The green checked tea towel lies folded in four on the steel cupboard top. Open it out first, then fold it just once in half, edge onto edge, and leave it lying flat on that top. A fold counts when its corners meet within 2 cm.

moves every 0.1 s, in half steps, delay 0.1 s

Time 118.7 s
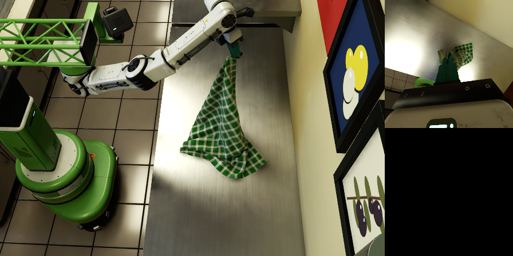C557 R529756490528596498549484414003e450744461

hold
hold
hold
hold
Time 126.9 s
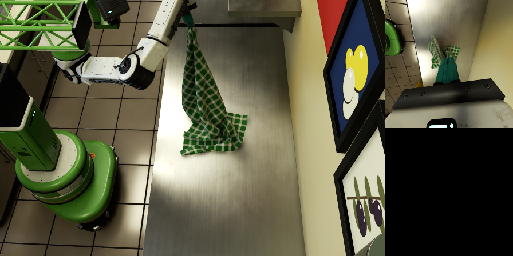C557 R488747521525597505595474520003e447730450

hold
hold
hold
hold
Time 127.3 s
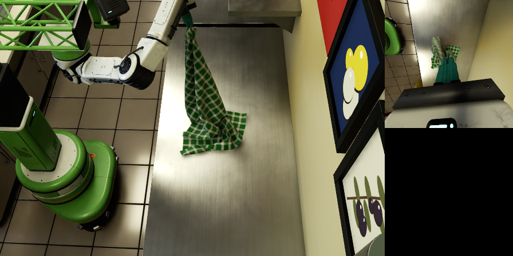C557 R488747521525597505595474520003e447730451

hold
hold
hold
hold
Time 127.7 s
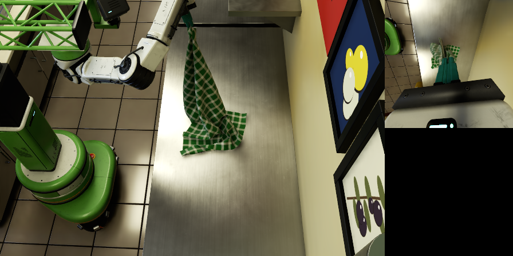C557 R488747521525597505595474520003e447730451

hold
hold
hold
hold
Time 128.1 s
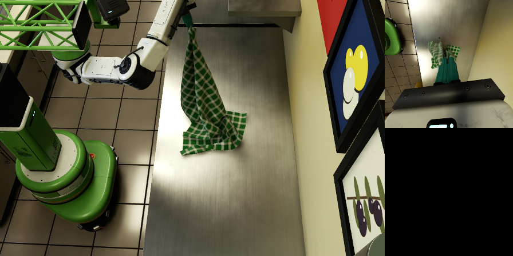C557 R488747521525597505595474520003e447730451

hold
hold
hold
hold
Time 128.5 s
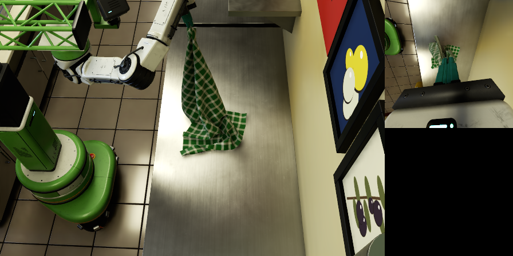C557 R488747521525597505595474520003e447730451

hold
hold
hold
hold
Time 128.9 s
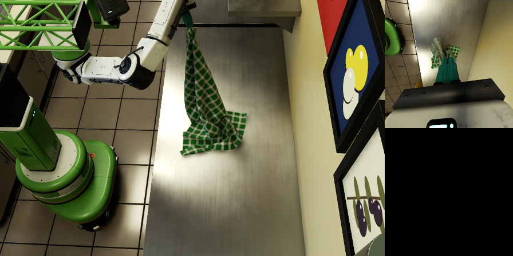C557 R488747521525597505595474520003e447730451

hold
hold
hold
hold
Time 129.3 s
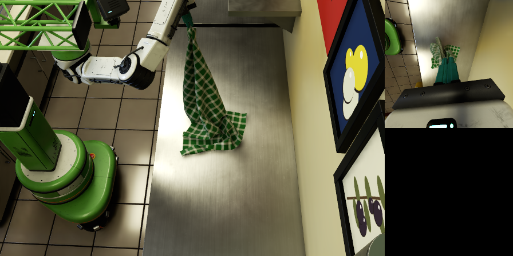C557 R488747521525597505595474520003e447730451

hold
hold
hold
hold
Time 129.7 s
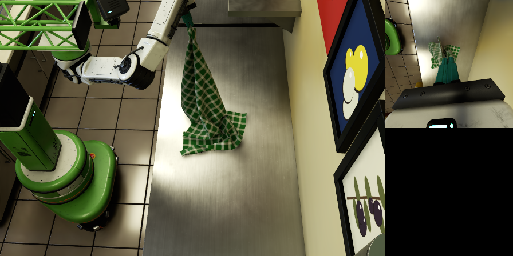C557 R488747521525597505595474520003e447730451

hold
hold
hold
hold
